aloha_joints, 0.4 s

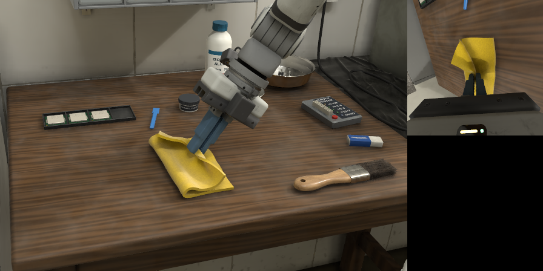R joints -52 54 88 49 48 -34, 341 558 777, -42 38 -83, 61 -55 -56, 4. Torso joints 455. Camera -331 238 1203, 80 37 -48, 44 -90 5
[-0.903, 0.942, 1.536, 0.862, 0.833, -0.588, 0.04, 0.455]

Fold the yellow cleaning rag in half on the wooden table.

[-0.891, 0.961, 1.530, 0.885, 0.841, -0.621, 0.01, 0.455]
